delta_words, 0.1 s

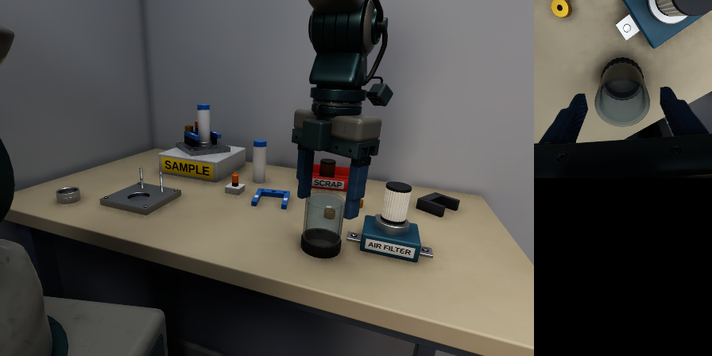R 92 169 418, 0 100 -1, 63 -1 -77, 76. Camera 1109, 1 32 95, 100 -4 0

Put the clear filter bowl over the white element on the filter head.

R right 1 down 25 away 1 tipaway 0
